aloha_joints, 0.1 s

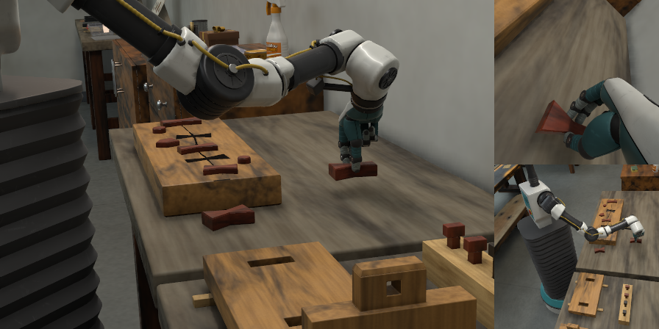R joints 33 33 64 58 -76 -55, 542 -431 58, 0 -1 -100, 78 63 0, 17, tips 15 29 125, 24 61 126, 7 61 125, -9 40 60, -21 40 54. Torso joints 375. Base. Camera -834 -1084 443, 81 53 -24, 54 -84 -5
[0.568, 0.579, 1.117, 1.004, -1.327, -0.952, 0.17, 0.015, 0.029, 0.125, 0.024, 0.061, 0.126, 0.007, 0.061, 0.125, -0.009, 0.040, 0.060, -0.021, 0.040, 0.054, 0.375, 0.000, 0.000, 0.000]

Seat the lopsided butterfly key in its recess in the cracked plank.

[0.521, 0.618, 1.310, 0.979, -1.358, -0.717, 0.02, 0.016, 0.039, 0.122, 0.023, 0.056, 0.124, 0.006, 0.058, 0.124, -0.009, 0.040, 0.058, -0.020, 0.040, 0.053, 0.375, 0.000, 0.000, 0.000]
